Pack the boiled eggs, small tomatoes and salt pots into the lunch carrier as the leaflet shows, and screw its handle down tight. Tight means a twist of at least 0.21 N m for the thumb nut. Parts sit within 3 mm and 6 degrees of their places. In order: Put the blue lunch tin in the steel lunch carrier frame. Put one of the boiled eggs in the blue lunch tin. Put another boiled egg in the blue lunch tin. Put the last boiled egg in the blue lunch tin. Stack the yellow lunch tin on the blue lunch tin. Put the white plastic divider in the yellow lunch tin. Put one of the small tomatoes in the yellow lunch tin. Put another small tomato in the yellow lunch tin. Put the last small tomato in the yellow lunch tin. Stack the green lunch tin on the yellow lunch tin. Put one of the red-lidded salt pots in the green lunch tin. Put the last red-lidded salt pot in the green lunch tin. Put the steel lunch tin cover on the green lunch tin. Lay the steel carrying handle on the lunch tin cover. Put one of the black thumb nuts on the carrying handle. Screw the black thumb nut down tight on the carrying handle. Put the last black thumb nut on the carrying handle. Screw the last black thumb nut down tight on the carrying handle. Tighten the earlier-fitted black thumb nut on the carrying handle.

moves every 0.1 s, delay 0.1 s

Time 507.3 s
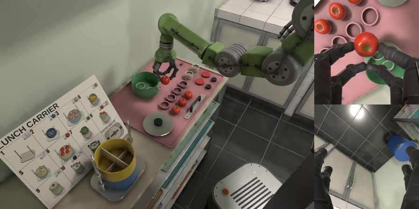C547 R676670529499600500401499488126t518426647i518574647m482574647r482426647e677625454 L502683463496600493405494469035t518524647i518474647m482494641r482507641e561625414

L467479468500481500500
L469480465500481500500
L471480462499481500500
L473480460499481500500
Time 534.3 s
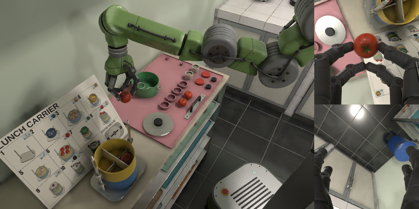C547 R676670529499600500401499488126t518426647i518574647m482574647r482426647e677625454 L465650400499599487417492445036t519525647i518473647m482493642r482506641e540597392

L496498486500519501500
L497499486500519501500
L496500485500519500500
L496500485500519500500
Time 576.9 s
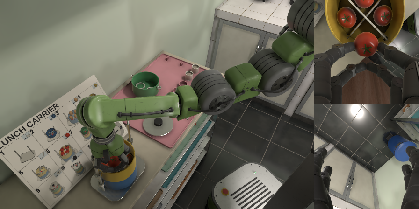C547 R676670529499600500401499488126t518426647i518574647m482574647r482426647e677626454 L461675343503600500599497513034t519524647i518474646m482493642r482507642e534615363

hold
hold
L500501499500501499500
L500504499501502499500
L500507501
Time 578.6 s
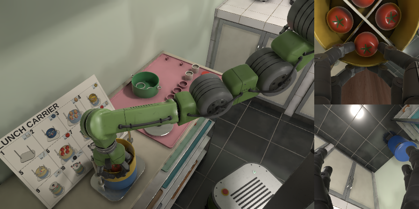C547 R676670529499600500401499488126t518426647i518574647m482574647r482426647e677626454 L461687343504600501599496511034t519524647i518474647m482491642r482509642e533619363

hold
Lm500501500
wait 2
L502500500
L502501500501501500500
L502502500
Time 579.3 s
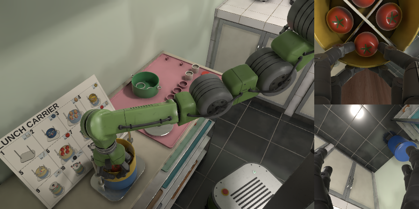C547 R676670529499600500401499488126t518426647i518574647m482574647r482426647e677626454 L461688343504600501599496511034t519524647i518474647m482491642r482510643e533619363

L502503500
hold
L501500500
hold
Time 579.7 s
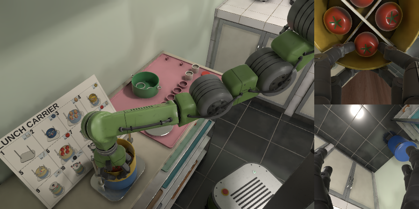C547 R676670529499600500401499488126t518426647i518574647m482574647r482426647e677626454 L461689343504600501599496510034t519524647i518474647m482491642r482510643e533619363

hold
Lt500492498i500513497m500500499
Lt500497499i500504499m500500499
Lt500501500i500499500m500499500
Lt500501500i500499500m500498501r500502500
Lt500502500i500498500m500497501r500503500
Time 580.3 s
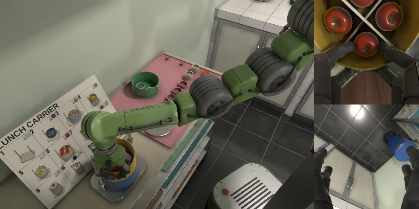C547 R676670529499600500401499488126t518426647i518574647m482574647r482426647e677626454 L461689343504600501599496510036t519525647i518473647m482492642r482510643e533619363

Lt500501500i500499500
Lt500499500i500501500
Lt500499500i500503500
hold
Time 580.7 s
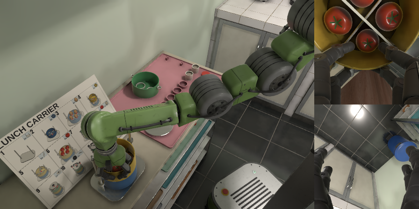C547 R676670529499600500401499488126t518426647i518574647m482574647r482426647e677626454 L461689343504600501599496510038t519526647i518472647m482490642r482512643e533619363

Lm500499500
hold
hold
L502499500500499500500t500499500i500501500m500489504r500509504
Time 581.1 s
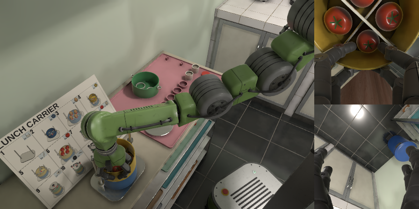C547 R676670529499600500401499488126t518426647i518574647m482574647r482426647e677626454 L461689343504600501599496510034t519525647i518475647m482489642r482513643e533619363

L503500500500498500500t500497500i500503500m500486505r500510504
L503500501m500485505
Lm500490503
L502500500m500499500
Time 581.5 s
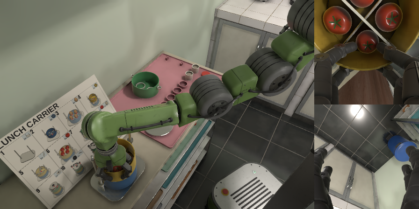C547 R676670529499600500401499488126t518426647i518574647m482574647r482426647e677626454 L462689344504600502599495512030t519523647i518477647m482477647r482521646e533620363

Lm500503499
Lt499500500
hold
Lt500497500i500503500m500503500r500497500
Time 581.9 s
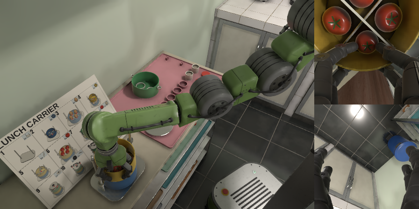C547 R676670529499600500401499488126t518426647i518574647m482574647r482426647e677626454 L462690344504600502599495512028t519522647i518478647m482476647r482522646e533620363

Lt500497499i500504499m500504499r500497499
Lt500496498i500506498m500506498r500494498
Lt500496499m500506499r500495499
Li500505499m500504499
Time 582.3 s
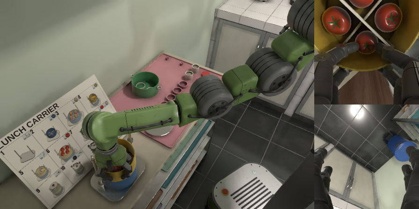C547 R676670529499600500401499488126t518426647i518574647m482574647r482426647e677626454 L462690344504600502599495512024t518520646i518480646m482479646r482519646e533620363

Lm500502500
Lt500497500
Lt500496499i500504499r500499500
Lm500503499
L501499500t500497499m500502499
Lt500498500i500503500m500501500r500501501
L500498499t500499500i500502500m500499501r500502501
L500498499i500501500
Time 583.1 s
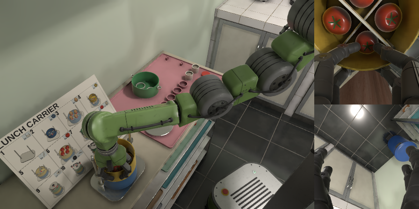C547 R676670529499600500401499488126t518426647i518574647m482574647r482426647e677626454 L462689344504600502599495512020t518518646i518482646m482483645r482515645e533620363

L500498499r500502500
L500499499t500501500
hold
Li500499500
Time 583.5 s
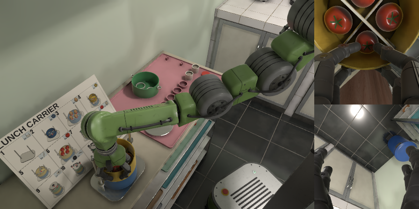C547 R676670529499600500401499488126t518426647i518574647m482574647r482426647e677626454 L461689343504600502599495512019t518518646i518483646m482482646r482517646e533619363

hold
L501499500
Lm500499500r500501500
Lt500503500i500496500m500496500r500504500
Lt500505500i500495500m500495500r500505500
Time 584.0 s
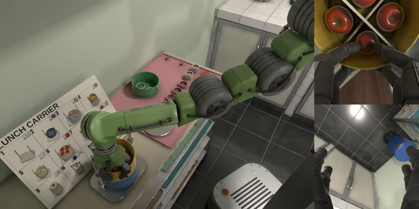C547 R676670529499600500401499488126t518426647i518574647m482574647r482426647e677626454 L461689343504600502599495512021t518519646i518482646m482482646r482518646e532619363

L502500500499500501500t500505500
Lt500502500m500497500
L503500500500500500500
hold
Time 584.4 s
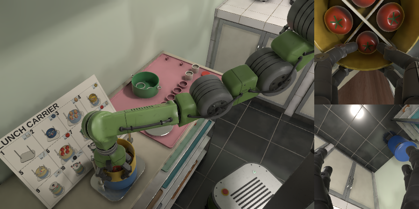C547 R676670529499600500401499488126t518426647i518574647m482574647r482426647e677626454 L461690344504600501599496512031t518524647i518477646m482478646r482523646e533620364

L501500500
hold
hold
hold
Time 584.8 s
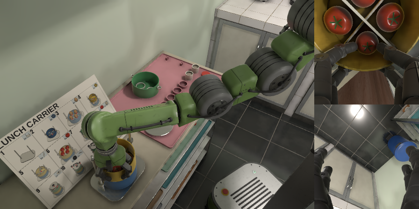C547 R676670529499600500401499488126t518426647i518574647m482574647r482426647e677626454 L461690344504600501599496512031t518523647i518477646m482477646r482523646e533619363

Lt500497500i500502500m500502500r500498500
Lt500498500
Lt500496499i500506499m500506499r500495499
Lt500496499i500506499m500506499r500494499
Lm500506499
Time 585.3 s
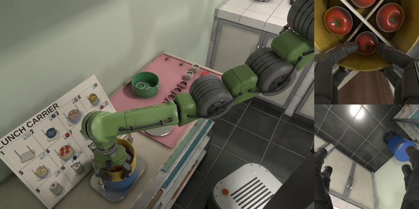C547 R676670529499600500401499488126t518426647i518574647m482574647r482426647e677626454 L461690344504600501599496512026t518521646i518479646m482479646r482521646e533620363

Lt500497499i500504499m500504499
Lt500497499i500504499r500497499
Lt500496499
Lt500497500m500502500
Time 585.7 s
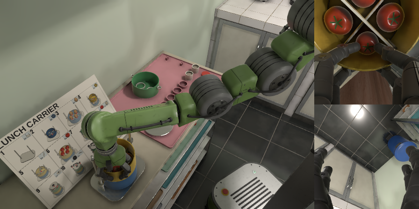C547 R676670529499600500401499488126t518426647i518574647m482574647r482426647e677626454 L461690344504600501599496512021t518519646i518482646m482484645r482516645e533619363

Li500504499r500499500
hold
Li500503500r500500501
Lt500499500i500502500m500499500r500502501
L501500499i500501500
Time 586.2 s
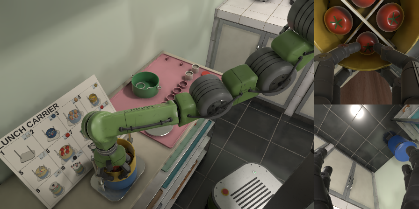C547 R676670529499600500401499488126t518426647i518574647m482574647r482426647e677626454 L461690344504600501599496512019t518518646i518482646m482485645r482514645e533619363

Lm500498501r500502501
Lt501500500i500501500r500502501
Li500500501m500498501
Lr500502500
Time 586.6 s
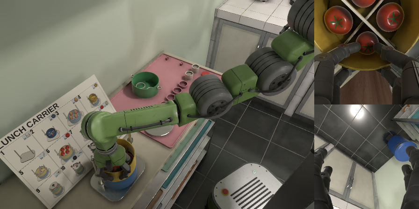C547 R676670529499600500401499488126t518426647i518574647m482574647r482426647e677626454 L461690343504600501599496512020t519518646i518482646m482484646r482517646e533619363

Lt499500500
Lm500499500
hold
L500501500i500499500
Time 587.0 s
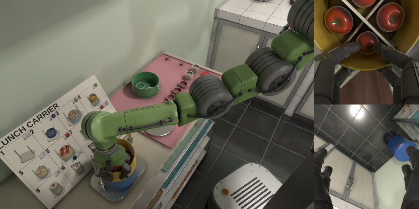C547 R676670529499600500401499488126t518426647i518574647m482574647r482426647e677626454 L461689343504600501599496512020t518518646i518482647m482483646r482518646e533619363

hold
L499500500
hold
hold
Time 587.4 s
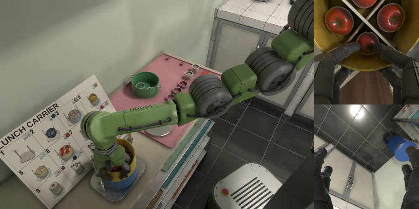C547 R676670529499600500401499488126t518426647i518574647m482574647r482426647e677626454 L461690344504600501599496512021t518518646i518482646m482482646r482518646e532619363

hold
hold
L500498499
L501495499
L501491499m500499500
